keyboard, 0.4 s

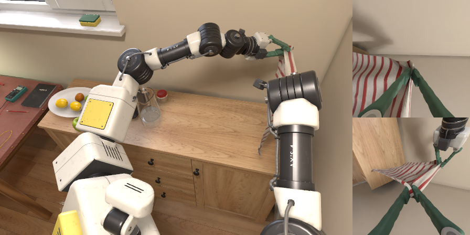R 302 588 548, 29 70 65, 22 -71 67, 1. L 355 598 798, 89 37 27, 41 -91 -10, 2. Camera 1038, -8 77 64, 99 11 0

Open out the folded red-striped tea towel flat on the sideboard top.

R> x1 L> x2
